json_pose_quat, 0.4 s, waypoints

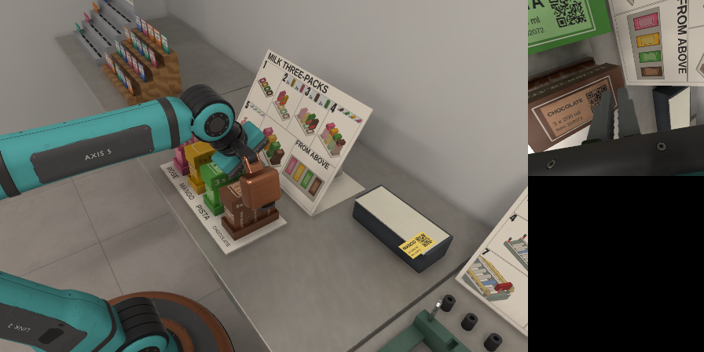R 430 0 155, 53 1 -85, 85 2 53, 7. Base. Camera 80 -555 694, 42 64 -64, 84 -54 0
{"arm": {"position": [0.430, 0.000, 0.155], "rotation": [0.193, 0.673, 0.686, 0.196], "gripper": 0.007}, "base": [0.000, 0.000, 0.000]}

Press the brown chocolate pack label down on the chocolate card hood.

{"arm": {"position": [0.432, 0.000, 0.151], "rotation": [0.194, 0.673, 0.686, 0.196], "gripper": 0.008}}
